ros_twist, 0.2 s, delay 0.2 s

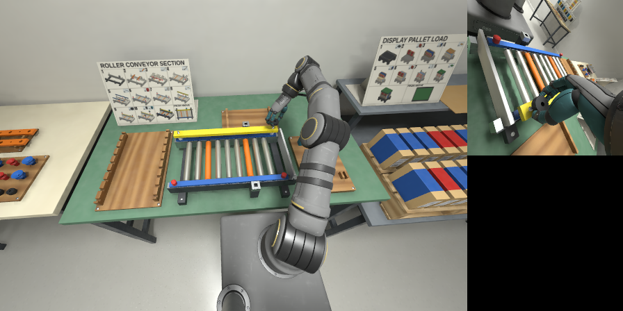R 519 -58 961, 0 0 -100, -47 88 0, 27, tips 12 20 104, 20 59 105, 5 59 105. Base. Camera 12 153 1466, 57 -4 -82, -7 -100 0

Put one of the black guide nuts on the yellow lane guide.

twist: {linear: {x: -0.003, y: -0.003, z: -0.040}, angular: {x: 0.00, y: 0.00, z: 0.00}}
gripper: {position: 0.012}
thumb: {thumb_x: 0.000, thumb_y: 0.000, thumb_z: 0.000}
index: {index_x: 0.000, index_y: 0.000, index_z: 0.000}
middle: {middle_x: 0.000, middle_y: 0.000, middle_z: 0.000}
cmd_vel: {linear: {x: 0.000, y: 0.000}, angular: {z: 0.00}}
